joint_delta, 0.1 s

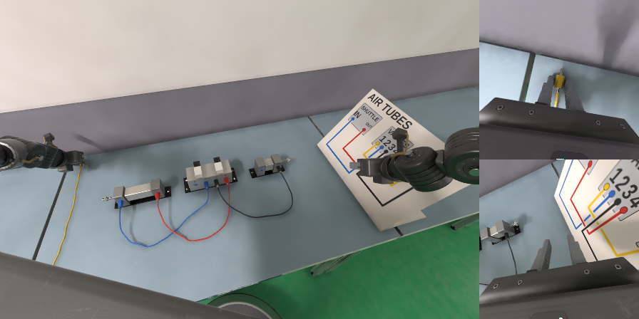R joints 100 50 -121 117 -35 -34 -51, 592 -276 177, 64 17 -75, 26 -97 0, 32. L joints 71 67 -122 51 -13 7 -61, 523 781 16, 50 25 -83, 44 -90 -1, 22. Torso joints 779. Base. Head 12 50. Camera 126 15 671, 64 13 -76, 20 -98 0

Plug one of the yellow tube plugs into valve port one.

R500499500499499500501500 L497498500496502502501478 B500500500 E500500
